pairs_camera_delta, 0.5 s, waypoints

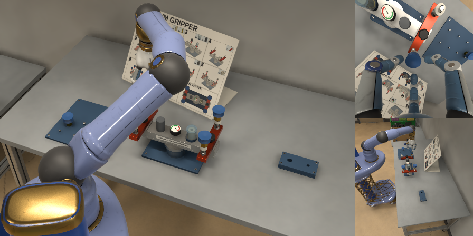R -85 -106 1481, -1 73 68, -91 -29 30, 51, tips 0 -33 147, 29 17 146, -29 17 147. Base. Camera 1145, 1 -73 -68

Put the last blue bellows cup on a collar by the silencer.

position x=-178 y=+7 z=+26 grip=-1 thumb thumb_x=+0 thumb_y=+0 thumb_z=+0 index index_x=-1 index_y=+0 index_z=+0 middle middle_x=+0 middle_y=+0 middle_z=+0
